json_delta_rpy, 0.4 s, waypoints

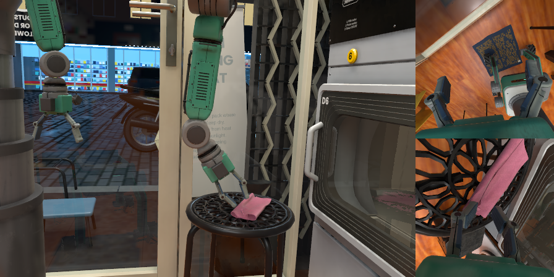R 451 -359 505, 16 -54 -82, 23 -79 57, 28. L 441 172 630, 0 0 -100, 0 -100 0, 116. Base. Camera -419 -417 811, 97 17 -16, 18 -98 4

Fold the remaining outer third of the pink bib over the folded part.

{"right": {"position": {"x": -0.8, "y": 0.3, "z": 8.9}, "rotation": {"roll": 3.3, "pitch": 0.4, "yaw": -3.0}, "grip": 0.36}, "left": {"position": {"x": 0.0, "y": -0.2, "z": 0.0}}, "base": {"forward": 0.0, "left": 0.2, "turn_left": 0.0}}
